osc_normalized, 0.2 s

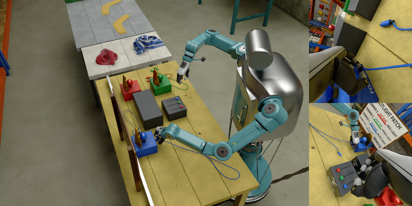R 448 -206 1034, 0 0 -100, 71 70 0, 13, tips 17 27 107, 17 67 108, 6 44 74. L 640 87 833, 37 10 -92, -26 97 0, 1, tips 19 -35 105, 19 -57 107, 7 -44 63. Base. Camera 639 1074 2159, 0 -70 -71, -100 6 -6

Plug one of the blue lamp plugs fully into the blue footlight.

[0.000, 0.000, 0.000, 0.000, 0.000, 0.000, 0.72, 0.000, 0.000, 0.000, 0.000, 0.000, 0.000, 0.000, 0.000, 0.000, 0.033, 0.017, 0.004, 0.000, 0.000, 0.000, 0.99, 0.000, 0.000, 0.000, 0.000, 0.000, 0.000, 0.000, 0.000, 0.000, 0.000, 0.000, 0.000]
